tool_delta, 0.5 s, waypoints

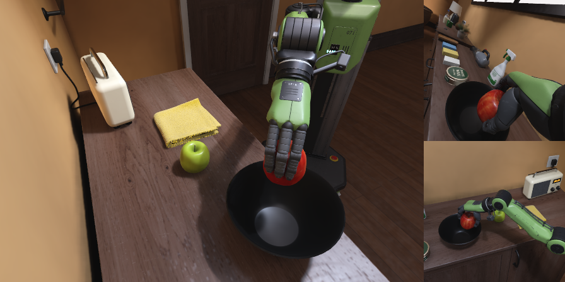R 129 328 316, -4 97 -25, -31 -25 -92, 66, tips 15 6 124, 21 88 125, 4 88 125, -12 83 122. Camera 484, -1 66 75, 100 2 0

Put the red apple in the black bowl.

R527538511482502497485t501519499i499489500m500494499r500498500
